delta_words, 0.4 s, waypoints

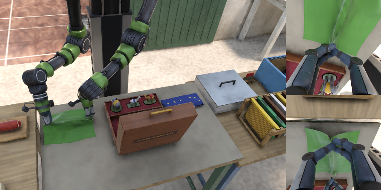R -372 923 701, -1 100 3, -41 -3 91, 0, tips 0 -4 141, 12 7 144, -12 6 144. L -195 928 762, 1 100 -3, -52 3 85, 0, tips 0 2 142, 12 -2 145, -12 -2 145. Base. Camera 985, 6 71 70, 100 -9 0

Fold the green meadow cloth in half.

R right 0t500513493i500489495m500490495 L left 6 down 9 near 3 open 22t500522503i500480502m500480502 B500500500
